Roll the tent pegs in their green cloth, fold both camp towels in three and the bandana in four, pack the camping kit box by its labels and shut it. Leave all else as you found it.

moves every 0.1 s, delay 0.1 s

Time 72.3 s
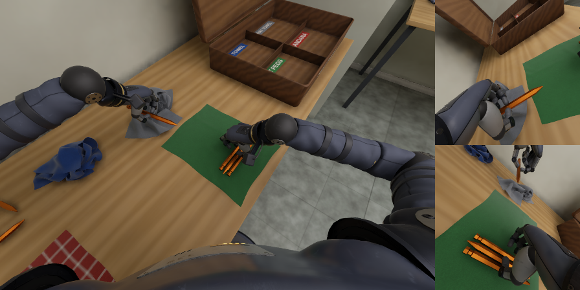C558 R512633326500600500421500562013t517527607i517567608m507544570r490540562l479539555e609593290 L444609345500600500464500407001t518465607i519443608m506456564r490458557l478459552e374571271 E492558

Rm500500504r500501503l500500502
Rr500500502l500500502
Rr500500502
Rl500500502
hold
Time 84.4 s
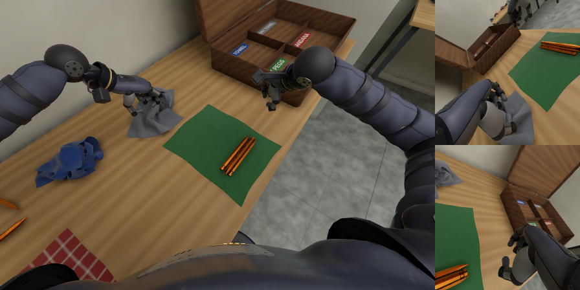C558 R537603354500600500484500599013t517527606i517567608m507544574r490540566l479539559e610579298 L443605348500600500422500437013t517473607i517433608m506457574r490460566l478461560e374569271 E492558

L498500499 B500500544
B500500551
R499500500 B500500558
B500500565
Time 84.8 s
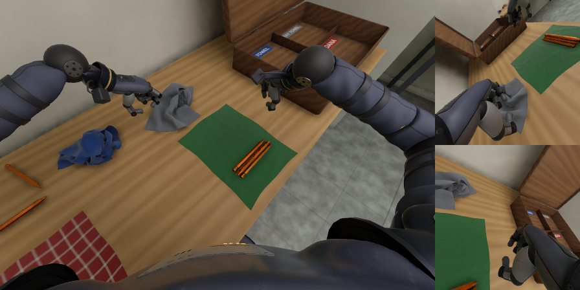C558 R537603354500600500484500599013t517527606i517567608m507544574r490540566l479539559e609579300 L443605348500600500422500437013t517473607i517433608m506457574r490460566l478461560e373569269 E492558

L499500500 B500500570
B500500574
B500500577
B500500580
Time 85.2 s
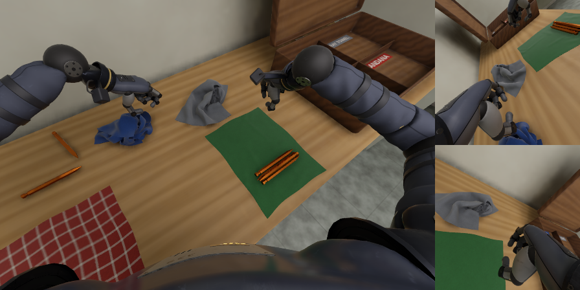C558 R537603354500600500484500599013t517527606i517567608m507544574r490540566l479539559e609579300 L443606348500600500422500437013t517473607i517433608m506457574r490460566l478461560e373569268 E492558

B500500580
L500500499 B500500579
B500500577
B500500574
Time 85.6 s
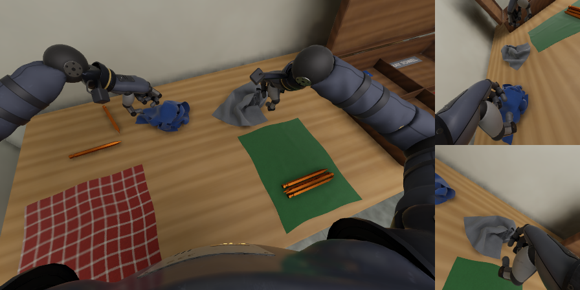C558 R537603354500600500484500599013t517527606i517567608m507544574r490540566l479539559e609579300 L443606348500600500422500437013t517473607i517433608m506457574r490460566l478461560e373569269 E492558

B500500570
B500500564
B500500557
B500500549
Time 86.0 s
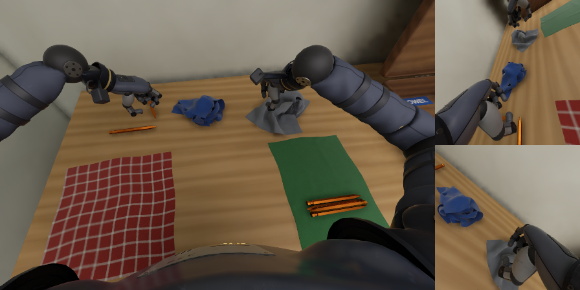C558 R537603354500600500484500599013t517527606i517567608m507544574r490540566l479539559e609579299 L443606348500600500422500437013t517473607i517433608m506457574r490460566l478461560e373569270 E492558

L501499500 B500500541
B500500533
R501500500 B500500523
L501500501 B500500513
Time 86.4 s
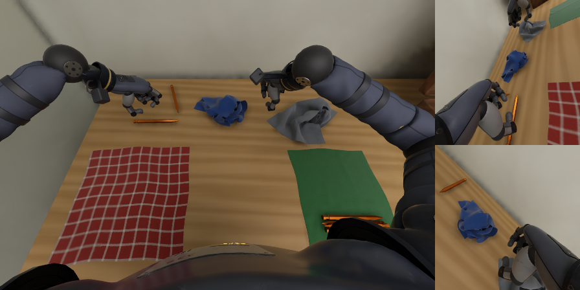C558 R537603354500600500484500599013t517527606i517567608m507544574r490540566l479539559e611579298 L443605348500600500422500437013t517473607i517433608m506457574r490460566l478461560e374569272 E492558

R502500499 L502500501
hold
hold
hold
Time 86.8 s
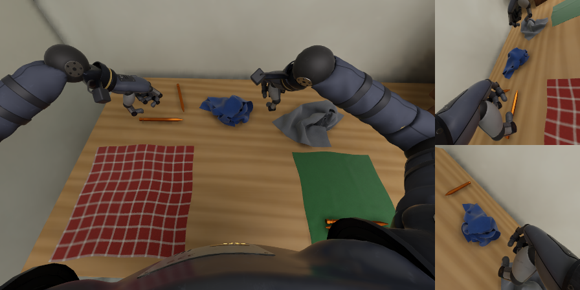C558 R537603354500600500484500599013t517527606i517567608m507544574r490540566l479539559e611579297 L443605348500600500422500437013t517473607i517433608m506457574r490460566l478461560e374569273 E492558

hold
E502496
E513478
E526457
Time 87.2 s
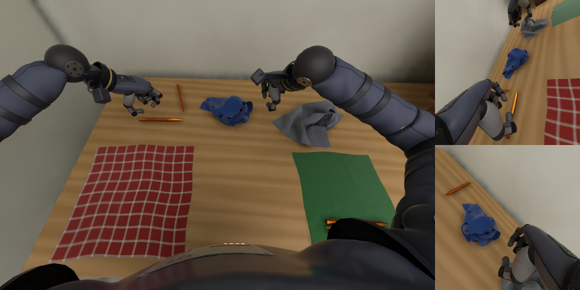C557 R538603353500600500485500599013t517527606i517567608m507544574r490540566l479539559e612579296 L444606348500600500422500437013t517473607i517433608m506457574r490460566l478461560e375569273 E492557

E533447
E526458
hold
hold
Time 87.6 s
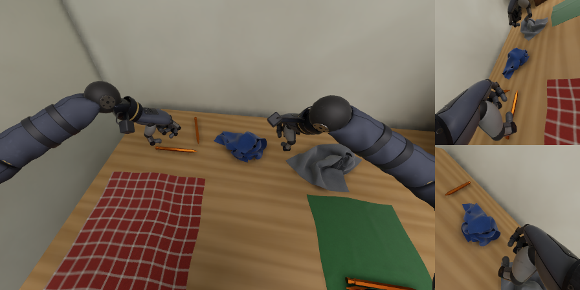C546 R552607345500600500497500600013t517527606i517567608m507544574r490540566l479539559e618583280 L458609351500600500415500447013t517473607i517433608m506457574r490460566l478461560e381573285 E499546

hold
hold
hold
hold
L508505516502505501500
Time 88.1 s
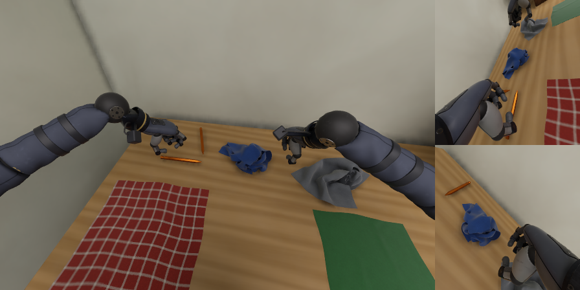C545 R553607344500600500498500600013t517527606i517567608m507544574r490540566l479539559e619583278 L459610352500600500415500448013t517473607i517433608m506457574r490460566l478461560e381573287 E500545

L516511532504509502500
L519514538505511502500
L518514538506511502500
L518513536506511502500
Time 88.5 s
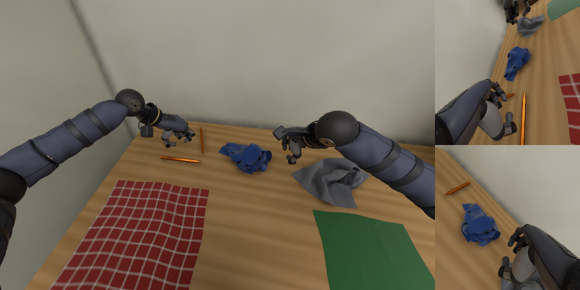C545 R553607344500600500498500600013t517527606i517567608m507544574r490540566l479539559e619583278 L466615367498600507408501462013t517473607i517433608m506457574r490460566l478461560e393576297 E500545

L518513536506511501500
L518513537506511501500
L518513538506511502500
L518513537506511502500
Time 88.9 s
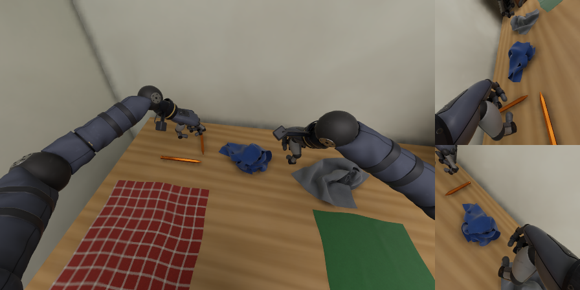C545 R553607344500600500498500600013t517527606i517567608m507544574r490540566l479539559e619583278 L475621384498599515402501478013t517473607i517433608m506457574r490460566l478461560e411578307 E500545

L517513535506510502500
L511517525504506501500
L505520514
L502523509
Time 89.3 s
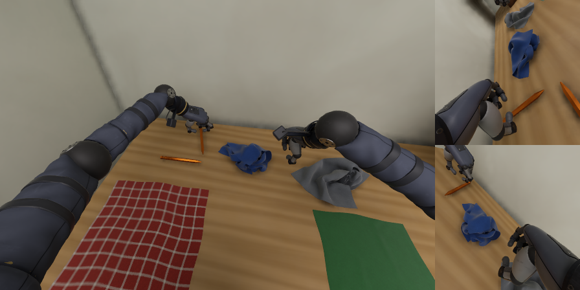C545 R553607344500600500498500600013t517527606i517567608m507544574r490540566l479539559e619583278 L479628395498598520401500488013t517473607i517433608m506457574r490460566l478461560e428577312 E500545

L502521508
L502513505
hold
hold
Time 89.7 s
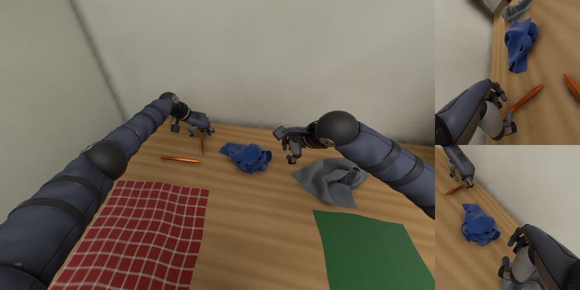C545 R553607344500600500498500600013t517527606i517567608m507544574r490540566l479539559e619583278 L480634397498598520401500488013t517473607i517433608m506457574r490460566l478461560e435578313 E500545

hold
L499500500
hold
L500504500
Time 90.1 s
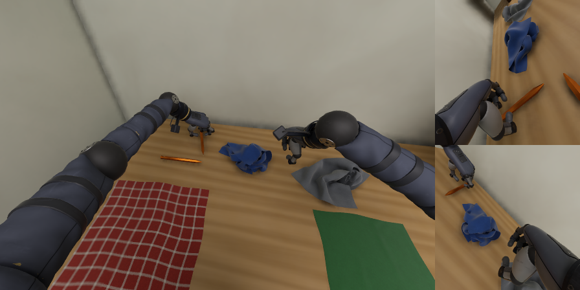C545 R553607344500600500498500600013t517527606i517567608m507544574r490540566l479539559e619583278 L480634397498598520401500488013t517473607i517433608m506457574r490460566l478461560e435578313 E500545

L501510499
L502512499
L501509499
L500507499
